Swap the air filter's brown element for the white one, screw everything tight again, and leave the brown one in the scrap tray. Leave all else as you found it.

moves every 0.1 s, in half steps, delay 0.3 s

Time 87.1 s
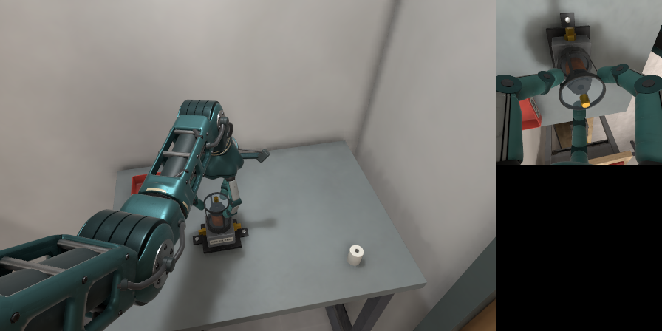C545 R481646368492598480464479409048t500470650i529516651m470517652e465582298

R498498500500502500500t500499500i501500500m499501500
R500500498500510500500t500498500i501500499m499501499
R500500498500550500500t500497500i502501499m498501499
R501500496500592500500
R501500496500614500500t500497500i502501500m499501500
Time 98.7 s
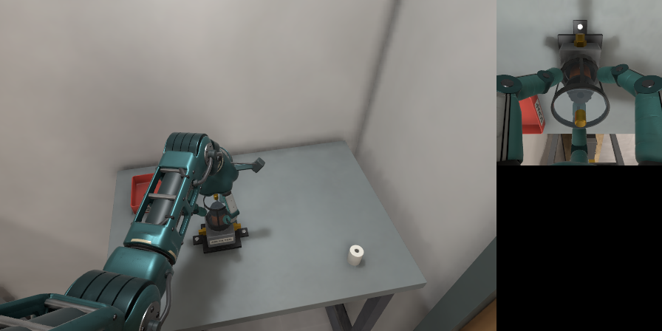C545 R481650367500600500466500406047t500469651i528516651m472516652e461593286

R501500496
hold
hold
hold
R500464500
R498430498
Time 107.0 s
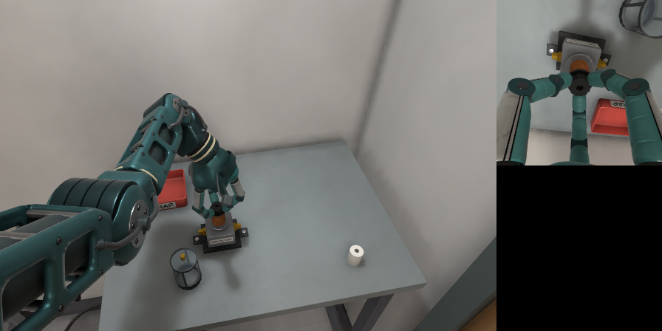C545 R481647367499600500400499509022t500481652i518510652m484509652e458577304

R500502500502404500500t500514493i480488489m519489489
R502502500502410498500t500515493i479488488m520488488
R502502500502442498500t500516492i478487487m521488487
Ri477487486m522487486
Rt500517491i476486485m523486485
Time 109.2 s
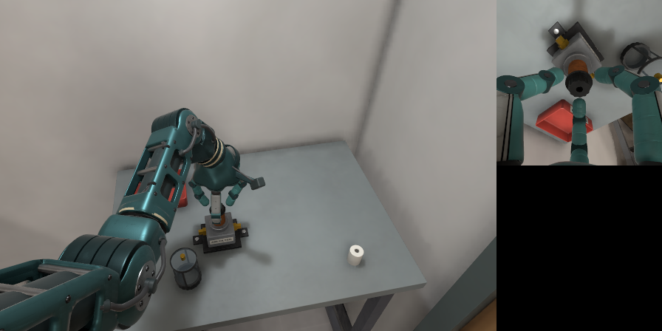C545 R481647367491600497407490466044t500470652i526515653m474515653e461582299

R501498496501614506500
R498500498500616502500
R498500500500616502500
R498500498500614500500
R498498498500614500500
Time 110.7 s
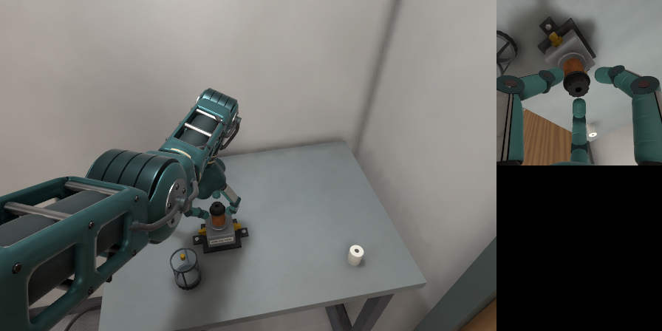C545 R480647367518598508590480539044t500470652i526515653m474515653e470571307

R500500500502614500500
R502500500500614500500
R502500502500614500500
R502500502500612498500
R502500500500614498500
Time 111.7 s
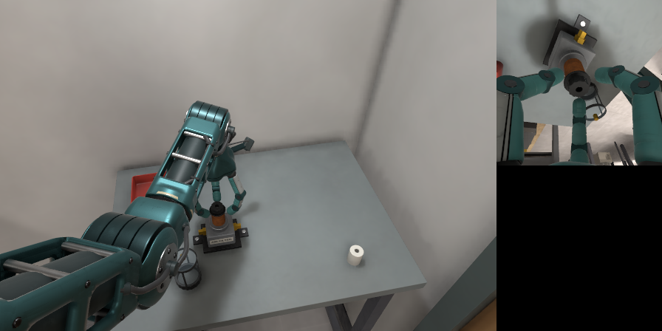C545 R481647367499598480499480402044t500470652i526515653m474515653e466583297

R498500498500500500500
R500500500
hold
hold
hold
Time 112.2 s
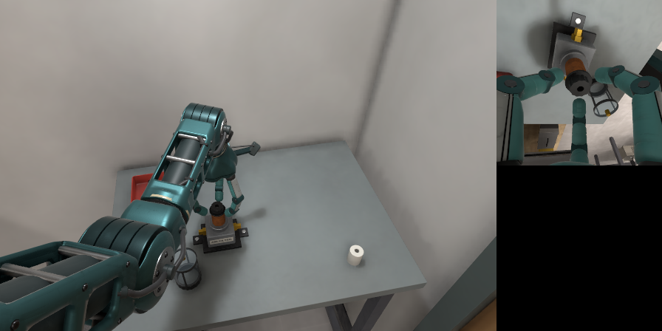C545 R481647367499598480494480402044t500470652i526515653m474515653e465583297

hold
R500498498
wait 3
R498500500t500502500i497498499m503498499
R498500500500498500500t500508500i492495499m508495499
Rt500512500i489494500m511494500
Rt500503499i496498499m504498499
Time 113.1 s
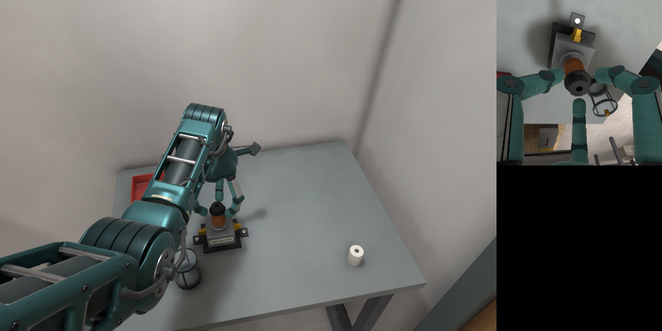C545 R481647367499598480494480402044t500470652i526515653m474515653e465583297

R500500498500498500500t500503498i495497497m505497497
Rt500505498i494497497m506497497
R500500498t500508498i493496498m507496498
R500500498500490500500t500509498i493496498m507496498
R498500498498452500500t500509497i492495497m508495496
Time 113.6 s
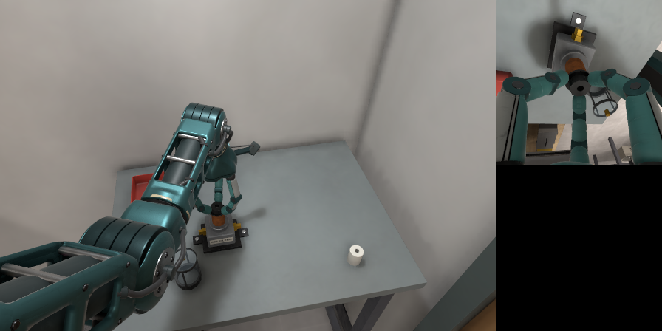C545 R481647367499598481495481402026t500476652i517510651m482510651e465584297

R496502497498410500500t500509497i491495496m510494496
R497502495498386500500m510494495
R499502496498380500500t500510496i489494495m511493495
R499502496498380502500i488493494m512493494
R501502496498380502500t500511495i487492493m513492493
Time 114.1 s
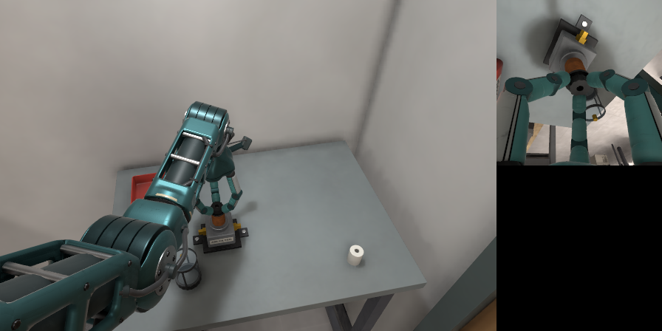C545 R480647367508598482536480409023t500479652i517510652m483510652e467582298

R501502494500380502500t500512495i486492493m514491492
R501502494500382500500t500512495i485491492m515491491
R503502496498382500500t500510496i484491491m516491491
R503502496498382498500t500511495i483490490m517490491
R504502499498382498500t500512495i482489489m518490490
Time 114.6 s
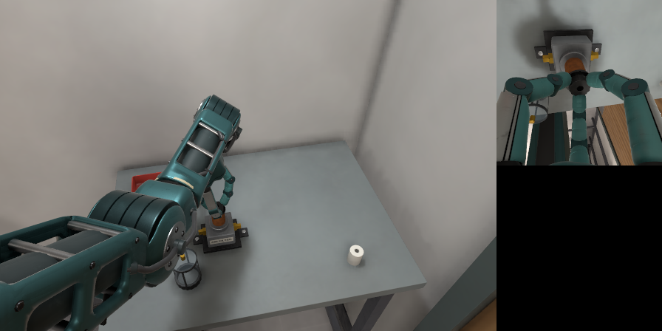C545 R480647367520598499597480488020t500482650i516509652m484509652e469576303

R504502499498382498500
R504502499498380498500t500513494i480488488m520489488
R504502501500380498500t500514493i479488487m521488487
R504502501500380498500t500515493i478487486
R504502503501382496500t500516492i477487485m522487486
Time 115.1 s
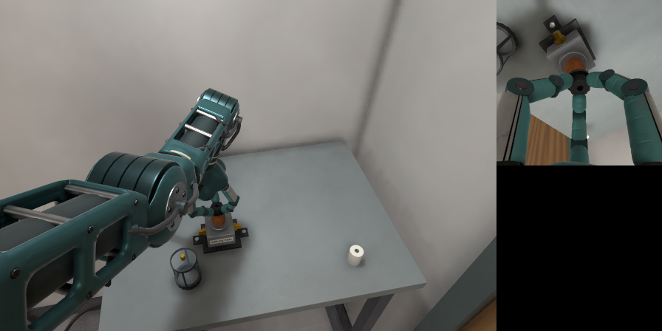C545 R480647366513598515567480572020t500482650i516509652m484509652e469569309

R504502503501382496500i476486484m523487485
R501502504502382498500t500517491i475486483m524486484
R501502504502380498500t500518491i474485483m525486483
R501502504502380498500t500518490i473485481m526485482
R499502504502380498500t500519490i472484481m527485481
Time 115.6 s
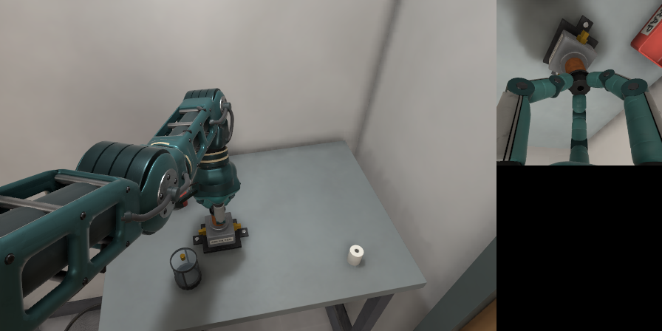C545 R481647366491598517460480589020t500483650i516509652m484509652e466569309

R499502504502382500500t500520489i472484480m528484480
R497502504502382500500t500521489i471483479m529484480
R497502504502380502500t500521488i470483478m530483478
R496502501502380502500t500522488i469482477
R496502501502380502500t500523487i468482476m531482477
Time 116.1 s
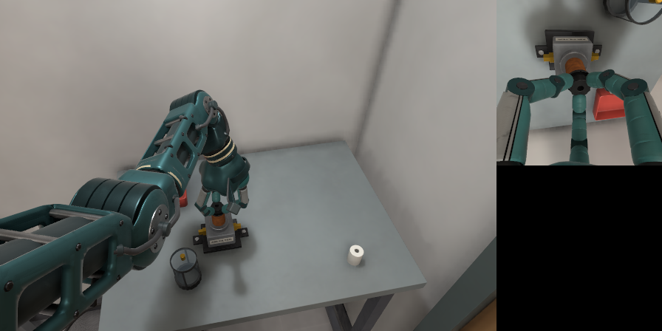C545 R481647367480598500402480509019t500483650i516509652m484509651e463578303

R494502499502382502500t500524486i468482475m532482476
R496502499502390502500i467481474m533482475
R496502497502428502500t500525485i466481473m533481474
R498502498
hold
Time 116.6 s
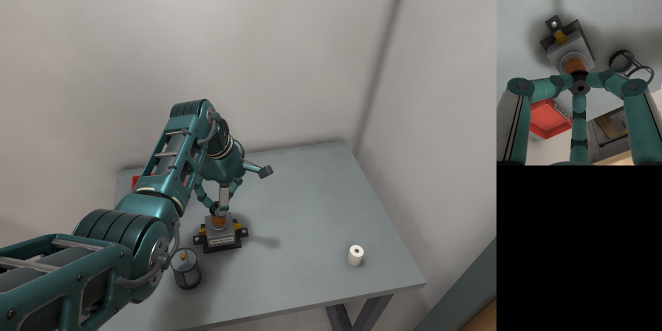C545 R481647367490598483444481419019t500483650i516509652m484509651e464583297

R500502498497500504500
hold
hold
R498502498t500519490i473485482m527485482
R498502498498502502500t500507497i490494495m510494495
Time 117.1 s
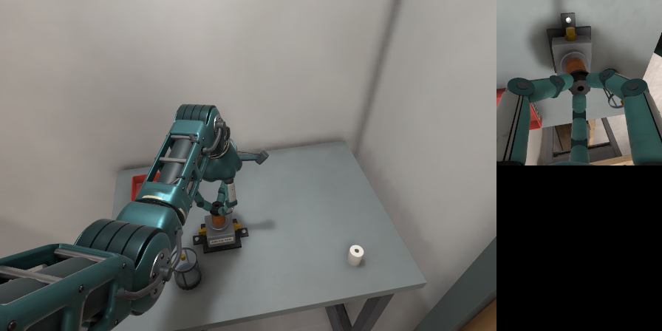C545 R481647367493598482464481409019t500483650i516509652m484509651e464584297

Rt500499500i501500500m499500500
Rt500499500
R498502498498502500500t500498500i501501500m499501500
R500502498498510500500t500497500i501501499m499501499
R501502496500550500500t500493501i506503500m494503500
R503502496500592502500t500488502i507504500m493504500
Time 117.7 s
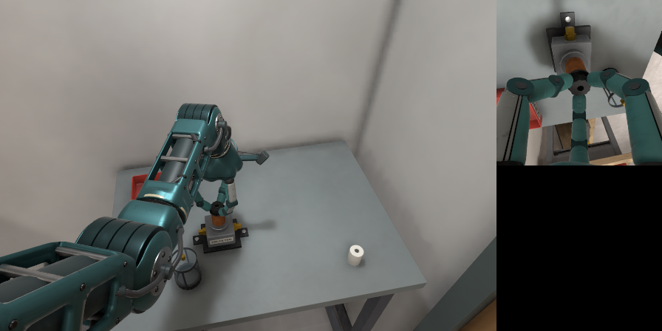C545 R481646367492598482463481409023t500482650i518510652m482510652e464583297

R502502498500614500500t500486503
R502504498498620500500t500486503
R500500500500620500500t500496501
R500498500500618498500t500503500m499501501
R500498500500618498500
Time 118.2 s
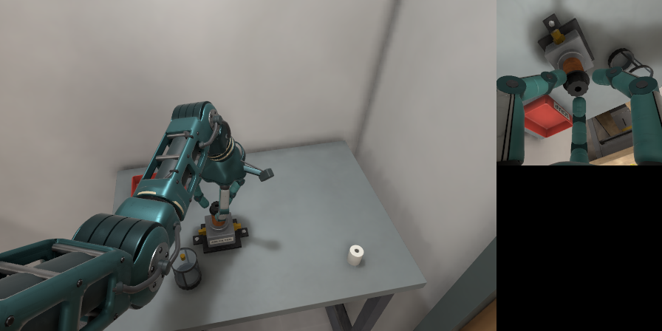C545 R481647366482598490416480449042t500469652i525514652m476514652e463581299

R500498500500618500500
R498498498500618502500
R498498498498618500500
R498500498498620500500
R498500498500618500500
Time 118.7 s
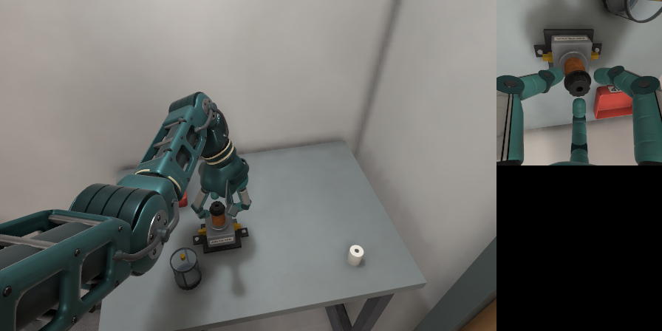C545 R481647367482598509411480540043t500469653i525515652m474515653e464576304

R498498498500618500500
R498498500500618502500
R500498502500620502500
R500500500500618502500
R500498502500618500500
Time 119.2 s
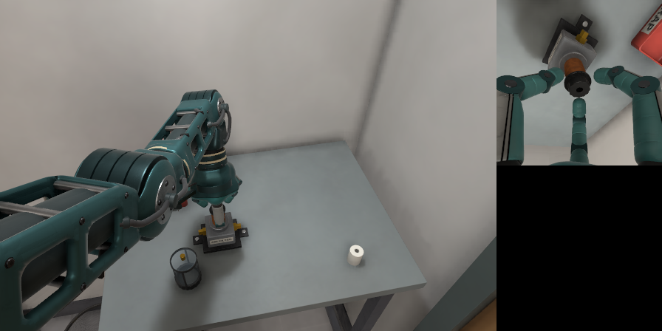C545 R480647367501598520502480598043t500470653i525515652m474515653e467567310

R498500500500618500500
R498500502500618500500
R500502502502620502500
R502500502502620500500
R502500500500618500500
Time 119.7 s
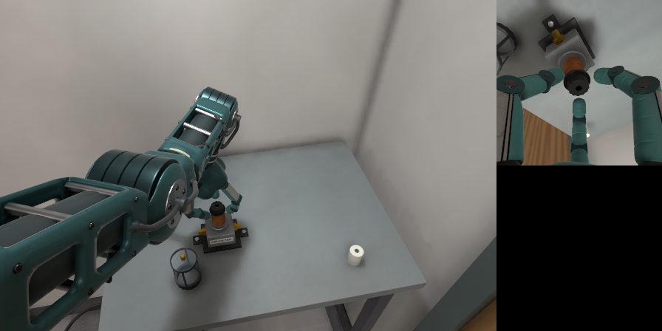C545 R480647367518598509586480546043t500470653i525515652m474515653e469572307

R500500502500618500500
R500500502502618500500
R500500502502618500500
R502500500500618500500
R502502500500618500500
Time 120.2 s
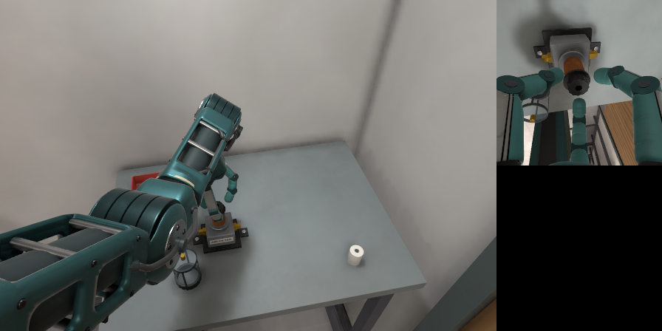C545 R481647367517598488582479447043t500470653i525515652m474515653e468580300

R502500500502610500500
R500500500502572500500
hold
R498500502500504498500
hold
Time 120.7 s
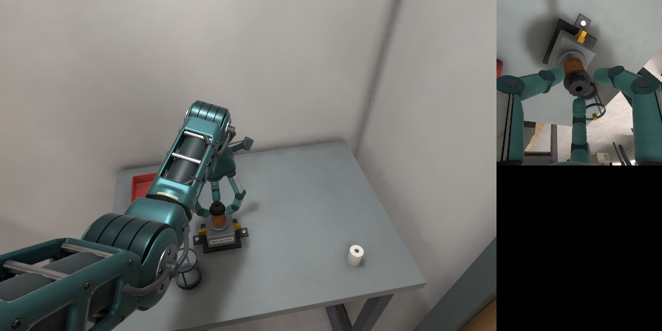C545 R481647367499598480499480402043t500470653i525515652m474515653e466583297

R500500500
Rt500503500i499499501m503498500
Rt500509500i494496501m508495500
Rt500512500i490494500m510494500
R500500498500498500500t500504499i494497498m506496498
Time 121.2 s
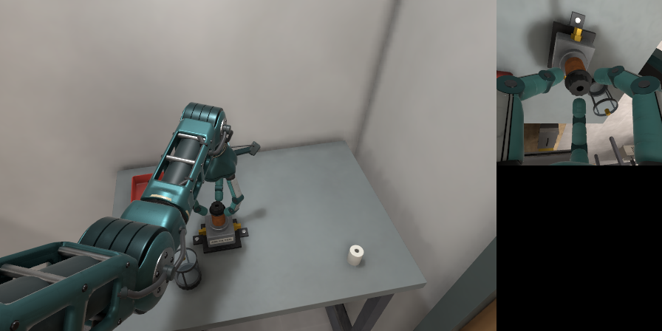C545 R481647367499598480494480402043t500470653i525515652m474515653e465583297

Rt500504497i494497496m506497496
R500502498498498500500t500508497i493496497m508495496
R500500498500498500500t500510497m508495497
R500500498500498500500i493496498m509495497
R498502498500490500500t500509497i491495496m511494495
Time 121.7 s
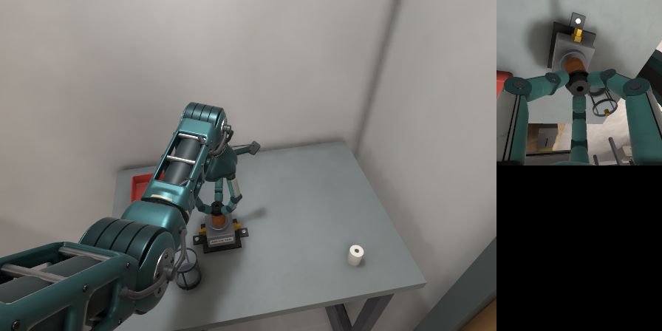C545 R481647367499598481494481402026t500477652i517510651m482510652e465584297

R498502498498452500500
R497502495498410500500t500510496i490494495m512493494
R497502495498386500500
R499502496498380502500t500511496i488493495m513492494
R499502494498380502500t500512496i487493494m514492493
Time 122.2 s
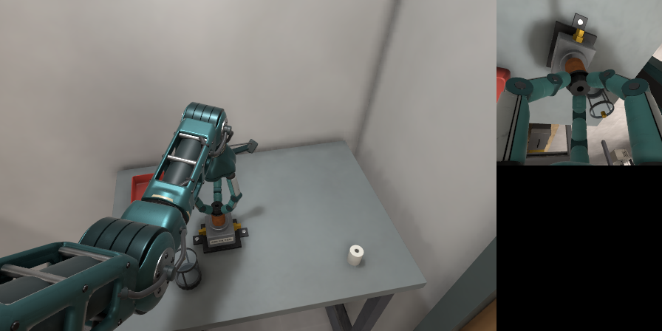C545 R481647367504598481517480403023t500479652i516510652m483510652e466583297

R501502494498380502500t500512495i486492493m515491492
R501502494498380500500t500511495i485491492m517490491
R503504494498380500500t500511495i484491491m517490490
R503504494498380500500t500512495i483490490m518489490
R505502497498380498500t500512494i482490489m519489489
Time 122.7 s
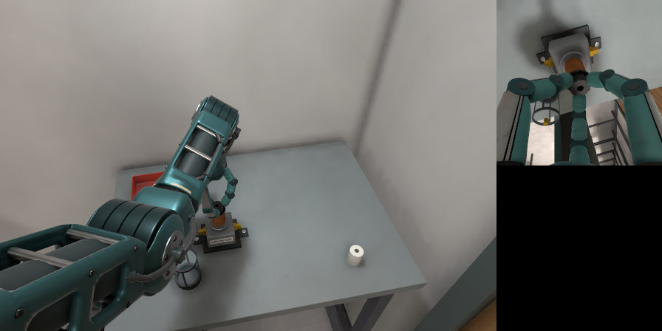C545 R480646367518598492588480457020t500482651i516509652m483510652e468579301

R505502497498380498500t500513494i481489488m520488488
R506502499498380498500t500514493i480488487m521488487
R506502499498382498500t500515493i479488487m522487486
R506502501500382498500i478487486m523487485
R506502501501382496500t500516492i477487485m524486484
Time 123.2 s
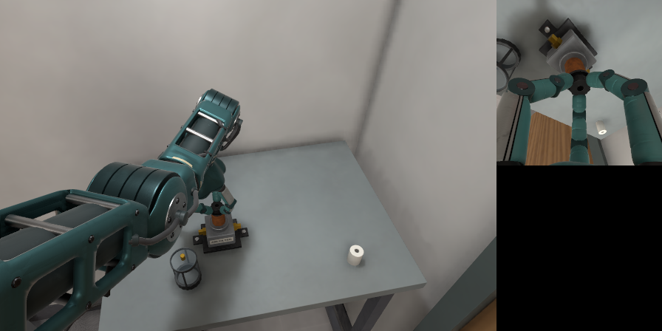C545 R480646366514598514574480565020t500483651i516509652m483510652e469569309

R506502503501380496500
R503502505501380496500t500518491i475486484m526485483
R503502505502380498500i474485483m527485482
R503502505502380498500t500519490i474485482m528484481
R501502506502382498500t500520489i473484481m529484480
